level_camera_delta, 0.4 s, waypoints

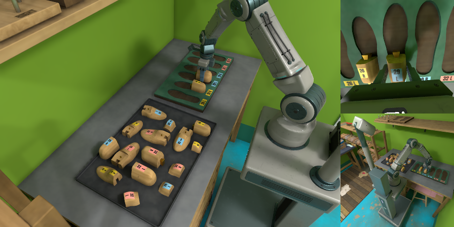R 178 748 1032, 0 100 0, 43 0 90, 50. Base. Camera 802, 0 71 71, 100 0 0

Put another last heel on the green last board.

R500508501501500500496 B500500500
